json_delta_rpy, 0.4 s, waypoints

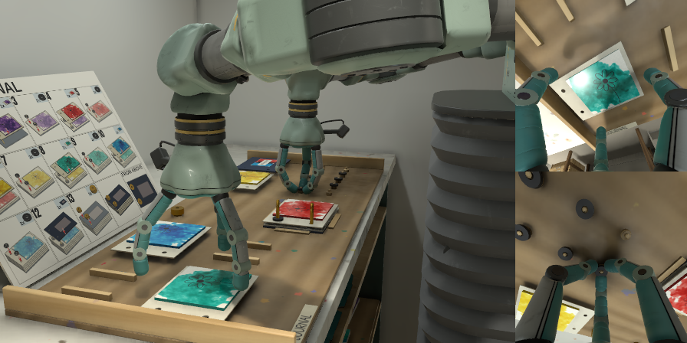R 472 -169 23, 0 0 -100, -1 100 0, 13, tips 0 -14 146, 13 7 146, -14 8 146. L 470 348 59, 0 2 -100, 0 -100 -2, 130, tips 0 73 147, 63 -36 147, -63 -36 147. Base. Camera 201 937 325, 31 -92 -23, -95 -32 0

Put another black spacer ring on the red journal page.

{"right": {"position": {"x": -4.7, "y": 13.4, "z": 49.7}, "grip": 0.00, "thumb": {"thumb_x": 0.0, "thumb_y": 4.4, "thumb_z": -1.6}, "index": {"index_x": -5.6, "index_y": -3.2, "index_z": -2.3}, "middle": {"middle_x": 5.4, "middle_y": -3.1, "middle_z": -2.5}}, "left": {"position": {"x": 0.1, "y": -0.1, "z": 0.1}, "grip": 0.92, "thumb": {"thumb_x": 0.0, "thumb_y": -0.3, "thumb_z": -0.1}, "index": {"index_x": -0.2, "index_y": 0.1, "index_z": 0.0}, "middle": {"middle_x": -0.2, "middle_y": -0.3, "middle_z": 0.0}}, "base": {"forward": 0.2, "left": 0.0, "turn_left": 0.0}}
